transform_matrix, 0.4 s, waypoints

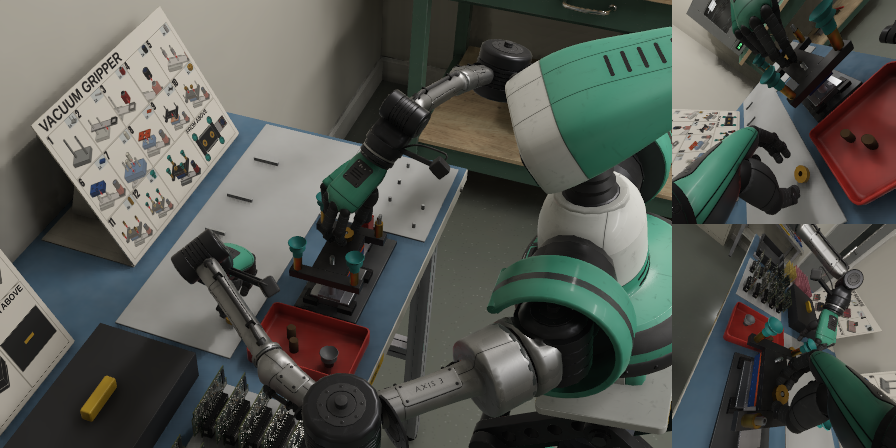R 435 -17 108, 15 -8 -99, 42 91 -1, 21, tips 15 31 123, 24 66 125, 6 68 125, -10 40 60, -21 40 55. L 570 147 55, 16 -1 -99, 0 100 -1, 40, tips 15 -20 125, 24 -74 126, 6 -74 125, -10 -40 66, -21 -39 60. Base. Camera 28 1088 1169, 27 -70 -66, -93 -36 0
right matrix: -0.893 0.423 0.151 0.435 0.416 0.906 -0.076 -0.017 -0.169 -0.005 -0.986 0.108; gripper: 0.021; thumb: 0.015 0.031 0.123; index: 0.024 0.066 0.125; middle: 0.006 0.068 0.125; ring: -0.010 0.040 0.060; little: -0.021 0.040 0.055
left matrix: -0.986 0.004 0.164 0.570 0.003 1.000 -0.009 0.147 -0.164 -0.008 -0.986 0.055; gripper: 0.040; thumb: 0.015 -0.020 0.125; index: 0.024 -0.074 0.126; middle: 0.006 -0.074 0.125; ring: -0.010 -0.040 0.066; little: -0.021 -0.039 0.060
base: 0.000 0.000 0.000

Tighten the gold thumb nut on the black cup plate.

right matrix: -0.895 0.422 0.148 0.436 0.415 0.907 -0.077 -0.018 -0.166 -0.007 -0.986 0.108; gripper: 0.025; thumb: 0.015 0.029 0.123; index: 0.024 0.068 0.125; middle: 0.006 0.070 0.125; ring: -0.010 0.040 0.061; little: -0.021 0.040 0.056
left matrix: -0.986 0.004 0.164 0.571 0.003 1.000 -0.009 0.146 -0.164 -0.008 -0.986 0.054; thumb: 0.015 -0.019 0.125; index: 0.023 -0.074 0.126; ring: -0.010 -0.040 0.065
